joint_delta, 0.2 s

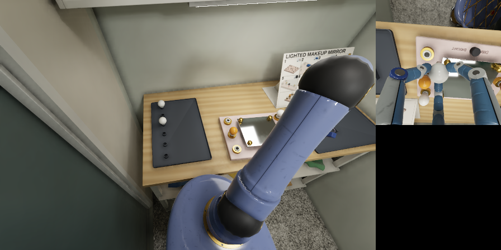R joints 43 30 -17 96 10 56 -128, 331 -394 123, 0 1 -100, 43 90 1, 32, tips 0 -23 146, 21 12 146, -21 13 146. Torso joints 531. Base. Camera 13 140 707, 59 -9 -80, -15 -99 0

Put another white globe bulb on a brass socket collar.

R532542502463511491481485t500513495i482490491m519489490 B500500500
